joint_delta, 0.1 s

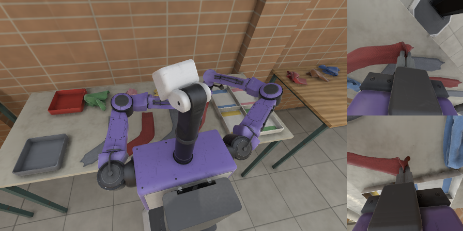R joints 131 54 44 100 -43 -90 -22, 513 -315 903, 0 0 -100, 99 -13 0, 4. L joints 105 -6 85 96 -44 -95 -25, 300 -154 905, -7 -4 -100, -45 89 0, 6. Torso joints 665. Base. Camera -184 112 1667, 62 -19 -76, -26 -96 3

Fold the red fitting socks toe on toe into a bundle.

R494446529504527501550497 L509584509572521495490501 B500500500
